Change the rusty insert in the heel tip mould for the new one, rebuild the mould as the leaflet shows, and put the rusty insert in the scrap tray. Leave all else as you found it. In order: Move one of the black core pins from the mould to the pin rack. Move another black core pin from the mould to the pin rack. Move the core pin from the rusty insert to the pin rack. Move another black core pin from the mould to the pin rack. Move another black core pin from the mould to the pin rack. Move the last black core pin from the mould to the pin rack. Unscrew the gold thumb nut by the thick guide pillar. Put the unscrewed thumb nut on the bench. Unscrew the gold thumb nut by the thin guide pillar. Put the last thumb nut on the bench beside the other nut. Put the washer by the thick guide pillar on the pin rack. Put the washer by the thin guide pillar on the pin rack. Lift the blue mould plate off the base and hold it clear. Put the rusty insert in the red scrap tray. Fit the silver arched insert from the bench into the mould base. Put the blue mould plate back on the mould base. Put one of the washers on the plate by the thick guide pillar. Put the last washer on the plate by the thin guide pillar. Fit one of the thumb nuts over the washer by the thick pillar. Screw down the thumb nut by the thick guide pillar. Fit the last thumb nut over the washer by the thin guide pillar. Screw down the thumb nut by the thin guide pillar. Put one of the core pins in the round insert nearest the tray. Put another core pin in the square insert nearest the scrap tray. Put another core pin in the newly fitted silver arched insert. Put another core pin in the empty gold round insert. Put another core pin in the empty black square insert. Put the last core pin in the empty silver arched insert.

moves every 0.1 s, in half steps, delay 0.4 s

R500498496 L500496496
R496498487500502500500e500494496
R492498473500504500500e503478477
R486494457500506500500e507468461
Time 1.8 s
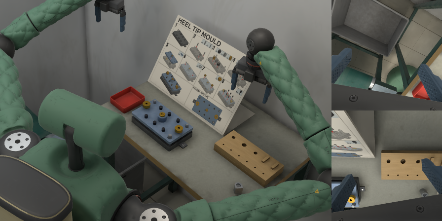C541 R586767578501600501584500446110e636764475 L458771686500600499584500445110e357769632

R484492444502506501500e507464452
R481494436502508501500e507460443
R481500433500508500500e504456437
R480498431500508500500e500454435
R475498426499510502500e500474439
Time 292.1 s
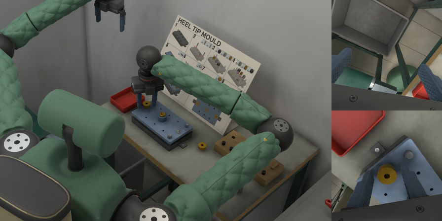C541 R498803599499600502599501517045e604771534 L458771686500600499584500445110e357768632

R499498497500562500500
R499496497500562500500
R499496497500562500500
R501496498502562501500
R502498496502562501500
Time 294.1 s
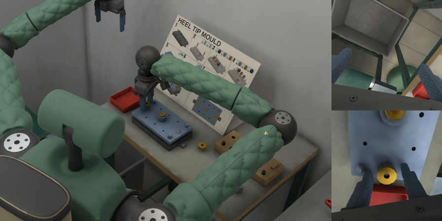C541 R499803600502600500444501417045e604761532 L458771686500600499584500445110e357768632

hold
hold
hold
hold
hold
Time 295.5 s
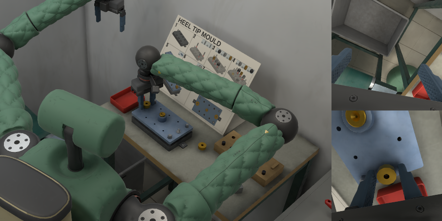C541 R499803599502600499417501445033e604759532 L458771686500600499584500445110e357768632

hold
hold
hold
R501496498
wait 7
R500496496
hold
hold
hold
hold
hold
hold
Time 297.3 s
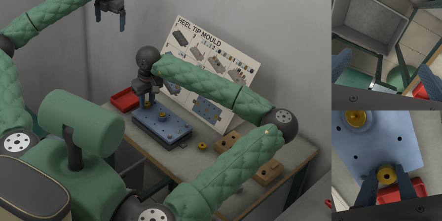C541 R499803599501600499417501445029e604759532 L458771686500600499584500445110e357768632

R499496497
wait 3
R501496498500478500500
R501496498500446500500
R501496498500426500500
R501496498500420500500
R501496498500420500500
R501496498500418500500
R502496496500418500500
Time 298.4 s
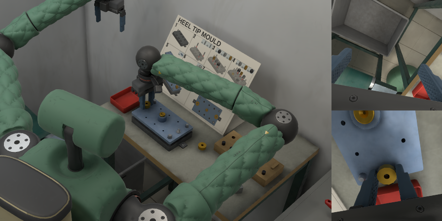C541 R499803599501600500428501431029e604761532 L458771686500600499584500445110e357768632

R502496496500418500500
R500496496500420500500
R499496497501420498500
R499496497501420498500
R499496497500420500500
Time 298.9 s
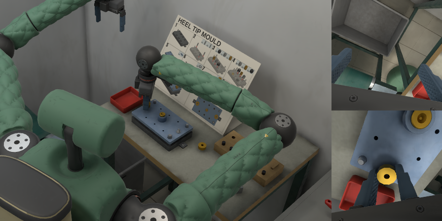C541 R499803600501600501494501400029e604765533 L458771686500600499584500445110e357768632

R499496497500418500500
R502496496500420500500
R502496496500420500500
R502496496500418500500
R499496497500420500500
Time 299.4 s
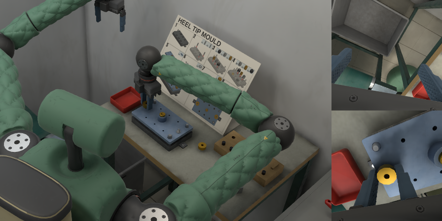C541 R498803600501600502569501428029e604770534 L458771686500600499584500445110e357768632

R499496497500418500500
R499496497500420500500
R501496498500420500500
R501496498500420500500
R501496498500438500500
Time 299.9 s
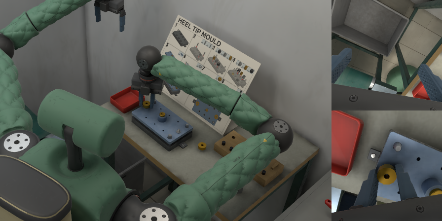C541 R498803599499600502600501494029e603773534 L458771686500600499584500445110e357768632

R501496498500472500500
hold
hold
R501498498500500500500
R501496498e499498502
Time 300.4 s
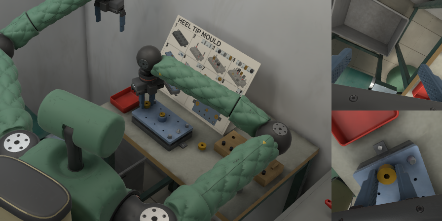C541 R498803599498600501584501555029e603776535 L458771686500600499584500445110e357768632

Re500488500 Le509504505
R501498498e496512503
Le512512504
hold
hold
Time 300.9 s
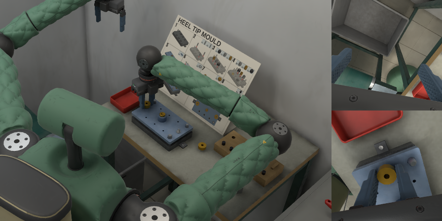C541 R498803599498600501583501556029e603775535 L458770686500600499584500445110e357767632

hold
hold
hold
hold
hold
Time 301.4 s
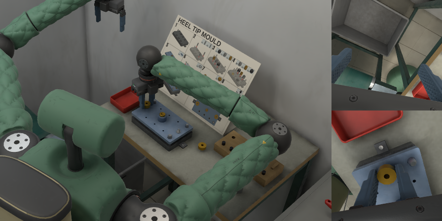C541 R498803599498600501583501556029e603775535 L458771686500600499584500445110e357768632

hold
hold
R500498496
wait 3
R499496497
hold
hold
R501498498500500500516
hold
hold
R500496496
hold
hold
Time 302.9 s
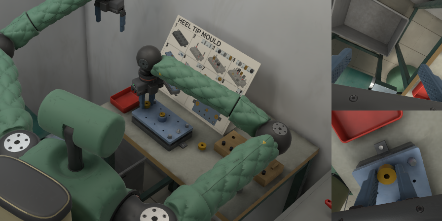C541 R498803599498600501583501556035e603775535 L458771686500600499584500445110e357768632

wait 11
R501498498500514500500
R501498498500538500500
R499496497500556500500
R499496497502564501500
R501498498502564501500
R502498496500562500500
